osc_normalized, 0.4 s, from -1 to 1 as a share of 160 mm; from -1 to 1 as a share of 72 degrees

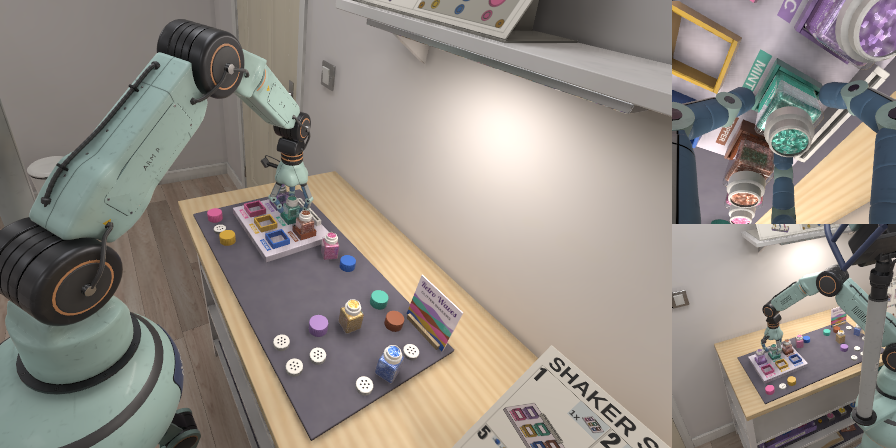R 507 292 81, 3 1 -100, 100 0 3, 57, tips 0 -34 146, 35 19 146, -31 17 146. Base. Camera 89 -485 685, 49 64 -60, 84 -54 10

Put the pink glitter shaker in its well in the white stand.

[0.004, 0.003, 0.132, 0.000, 0.000, 0.000, 0.12, 0.000, -0.003, 0.007, -0.021, -0.006, 0.007, 0.000, 0.000, 0.000, 0.000, 0.000, 0.000]
